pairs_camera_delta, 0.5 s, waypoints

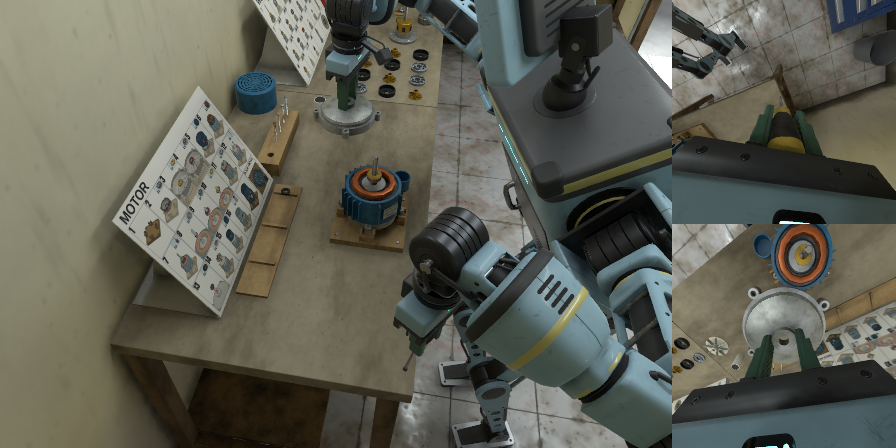R 24 -265 1115, -1 67 75, -44 67 -60, 31. L 130 165 758, 0 67 74, -71 52 -48, 29. Base. Camera 927, 1 -67 -74

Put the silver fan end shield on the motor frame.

R: position x=+41 y=+68 z=-45 rotation rx=-0.5 ry=+5.4 rz=+5.8 grip=-30 | L: position x=+0 y=-1 z=-1 rotation rx=+0.0 ry=-0.1 rz=+0.1 grip=-29 | base forward=+0 left=+0 turn_left=+0.0
